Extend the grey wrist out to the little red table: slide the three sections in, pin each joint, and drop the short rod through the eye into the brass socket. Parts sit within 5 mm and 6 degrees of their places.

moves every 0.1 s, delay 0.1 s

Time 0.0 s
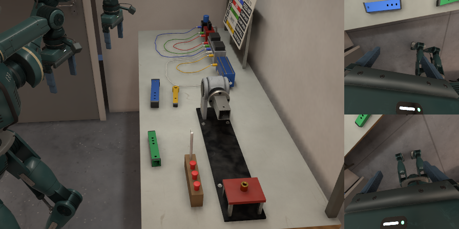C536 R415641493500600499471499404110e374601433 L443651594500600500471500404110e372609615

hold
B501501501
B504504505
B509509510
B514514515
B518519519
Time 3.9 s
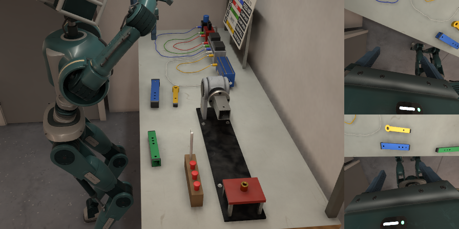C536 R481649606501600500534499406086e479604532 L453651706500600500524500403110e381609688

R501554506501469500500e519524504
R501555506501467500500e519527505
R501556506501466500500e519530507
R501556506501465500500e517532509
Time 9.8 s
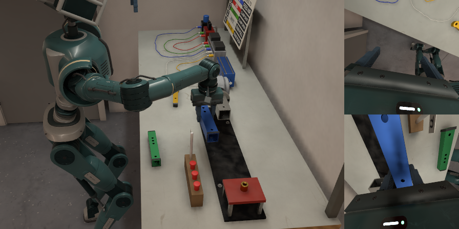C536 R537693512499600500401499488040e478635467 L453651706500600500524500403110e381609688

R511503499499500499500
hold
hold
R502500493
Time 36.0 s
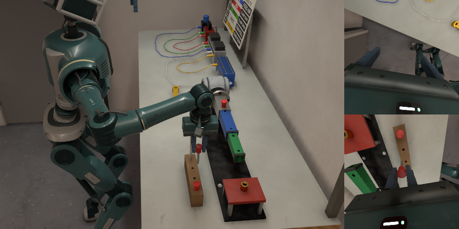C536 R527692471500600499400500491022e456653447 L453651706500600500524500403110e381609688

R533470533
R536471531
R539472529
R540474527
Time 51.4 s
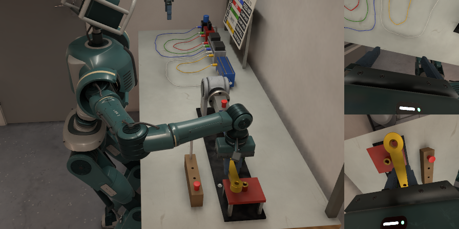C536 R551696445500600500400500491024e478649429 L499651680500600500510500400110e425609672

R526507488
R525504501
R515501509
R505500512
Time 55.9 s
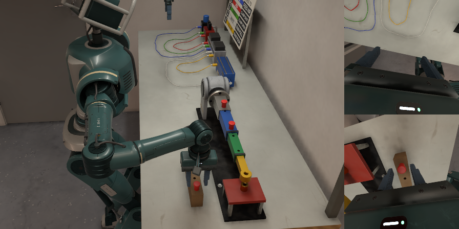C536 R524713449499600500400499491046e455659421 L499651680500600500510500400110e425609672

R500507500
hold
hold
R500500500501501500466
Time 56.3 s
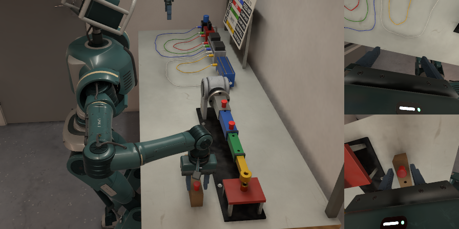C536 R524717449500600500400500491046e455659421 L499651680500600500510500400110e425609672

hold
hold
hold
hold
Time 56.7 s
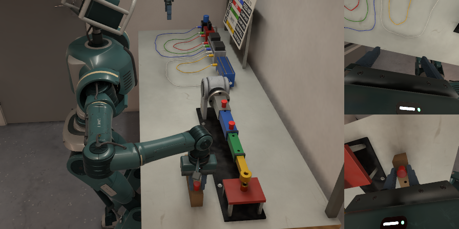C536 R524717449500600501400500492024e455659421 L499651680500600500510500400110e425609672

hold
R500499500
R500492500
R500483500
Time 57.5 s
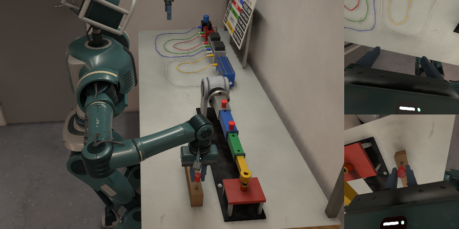C536 R524705449500600501400500492022e455658421 L499651680500600500510500400110e425609672

R521462511
R532462516e537479510
R538464520e541474514
R540466520500500499500e541474518
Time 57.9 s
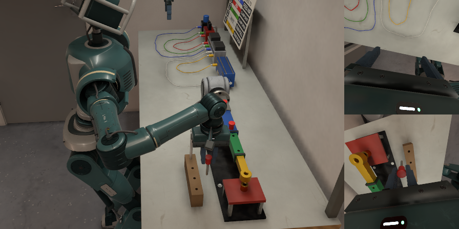C536 R534689454499600501400499492022e466653424 L499651680500600500510500400110e425609672

R541468521e541476522
R541469521501500500500
R539474520
R535481518
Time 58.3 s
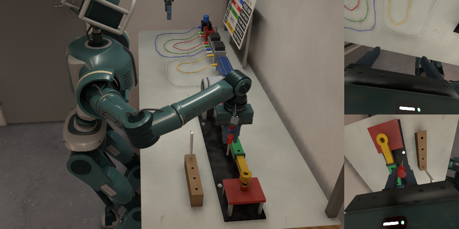C536 R551675463499600502400499492022e483642433 L499651680500600500510500400110e425609672

R524495512
R512506506
R504508501
hold
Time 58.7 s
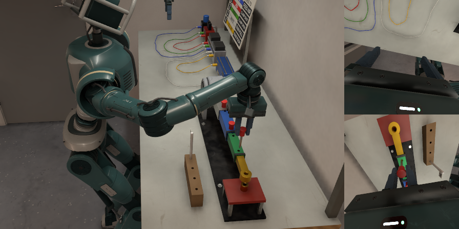C536 R560674467499600502400499492022e493639441 L499651680500600500510500400110e425609672

hold
hold
hold
R499504502500500499500
R498507504
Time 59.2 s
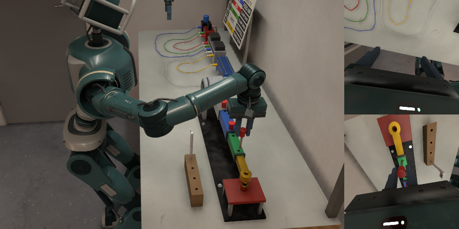C536 R560674467500600502400500492022e493639441 L499651680500600500510500400110e425609672

R498509503
R499509501
R500510501
R500512501
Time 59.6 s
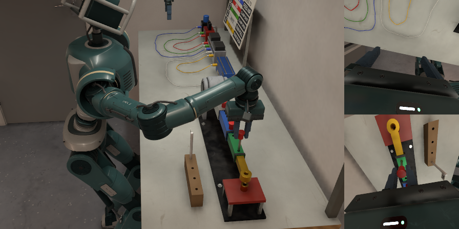C536 R559678468500600502400501492022e492640440 L499651680500600500510500400110e425609672

R500515500
R500518500
R500520500
R500520500
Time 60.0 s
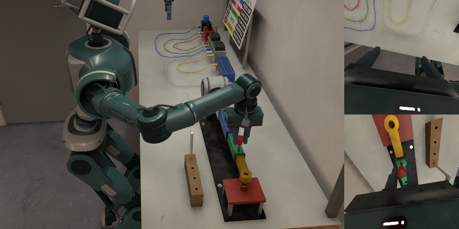C536 R560685469500600502400500492022e492643439 L499651680500600500510500400110e425609672

R500518500
R499514500
R499508500
hold
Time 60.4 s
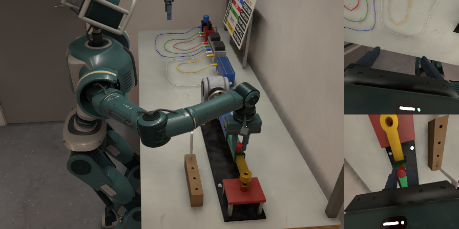C536 R559691469501600502400501492022e491645438 L499651680500600500510500400110e425609672

hold
R500500500500500500516
hold
R500500500
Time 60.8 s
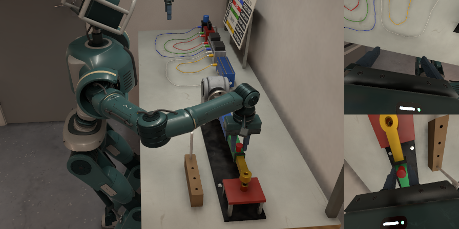C536 R559692469501600502400501492033e491646438 L499651680500600500510500400110e425609672

hold
R500499500
R500493500
R500485500e500492502
R497478502e499489502
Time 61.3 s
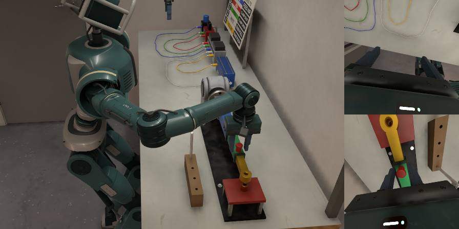C536 R559691469501600502400501492038e491645438 L499651680500600500510500400110e425609672

R492475504500500500496
R479478510
R465485516
R456491519500499501500
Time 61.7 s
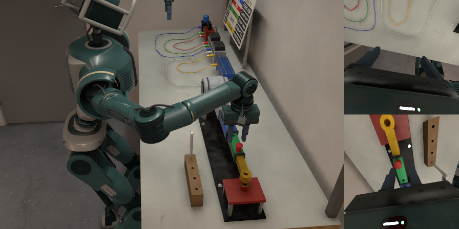C536 R555681471501600502400501492034e489642437 L499651680500600500510500400110e425609672

R453494521
R452497522499500501500
R452499521
R456503519
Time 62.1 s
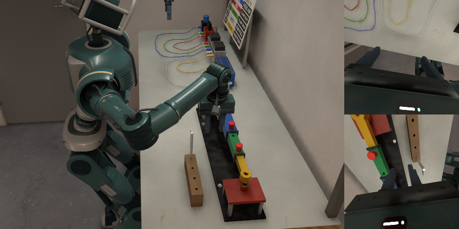C536 R536679479501600501400501491034e481643432 L499651680500600500510500400110e425609672

R464508516e488501494
R477512511
R490513505
R497509501
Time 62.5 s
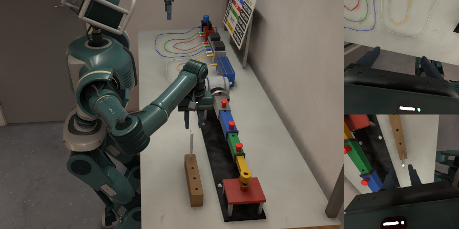C536 R521681486501600500400501491034e476644429 L499651680500600500510500400110e425609672

R500504500
R500501500
hold
R500501500
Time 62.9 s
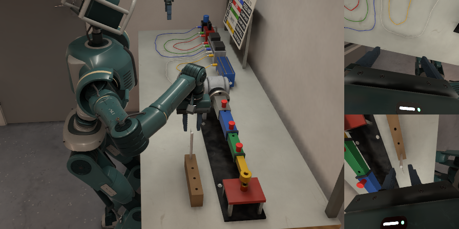C536 R521684486500600501400500491034e475645428 L499651680500600500510500400110e425609672

R500507500
R500514500
R501523499499500500500
R500530500
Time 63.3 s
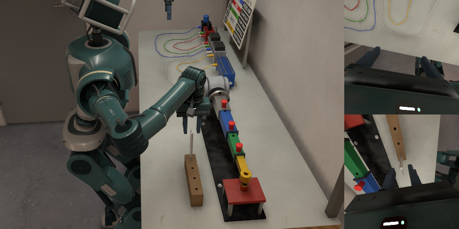C536 R521688486500600500400500491034e475646428 L499651680500600500510500400110e425609672

R500533500
R500532500
R500526500
R500519500500500500466
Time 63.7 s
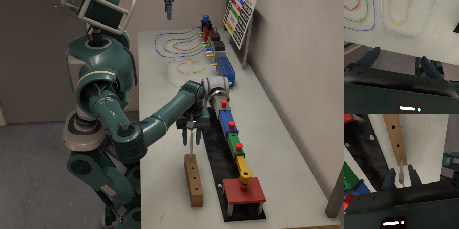C536 R521701486500600499400500491034e475650427 L499651680500600500510500400110e425609672

R500510500
R500503500
hold
hold
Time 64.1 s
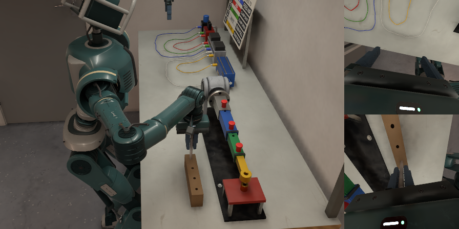C536 R521705486500600499400500491010e475651427 L499651680500600500510500400110e425609672

hold
R499498500
R500492500
R500483500
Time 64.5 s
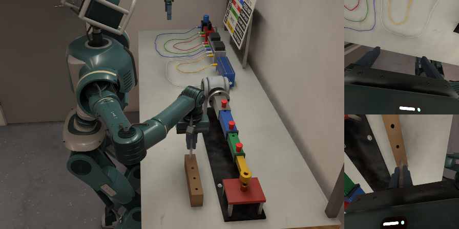C536 R521704486500600500400500491009e475651427 L499651680500600500510500400110e425609672

R500473500
R500467500500501500500
R502465498500506501500e502489502
R506466494500515501500e502487503
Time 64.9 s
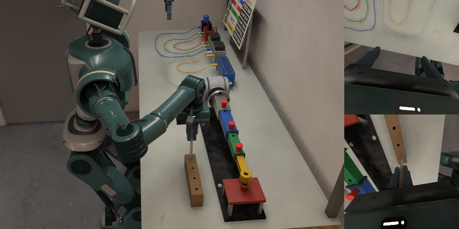C536 R521693486500600500400500492009e475649428 L499651680500600500510500400110e425609672

R513471487500529500500e501488503
R519476482500540500500e501492502
R520480479500545500500
R520483480499546500500
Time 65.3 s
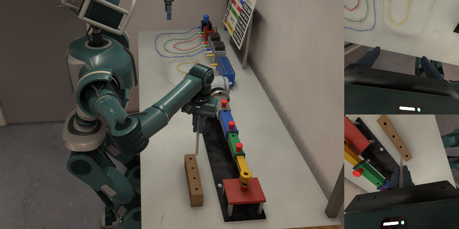C536 R527681480499600501407499538009e475644429 L499651680500600500510500400110e425609672

R520484481499546500500
R519485481500546500500
R518486482500546499500
R518487482499546500500e504491504
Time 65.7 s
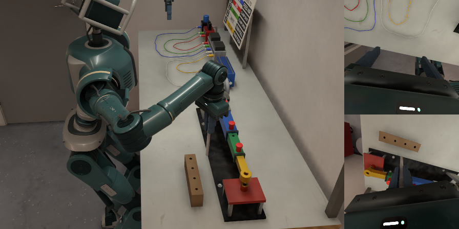C536 R535674472499600501451499587009e477643430 L499651680500600500510500400110e425609672

R519487482499547500500
R518487482500546500500
R518488482500546500500
R518488481499546500500
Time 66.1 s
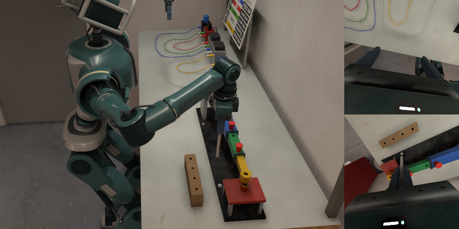C536 R542669464500600501517499599009e480639432 L499651680500600500510500400110e425609672

R519487481499546500500
R519487480499546499500e507489508
R521487479500546499500
R522487478500546500500
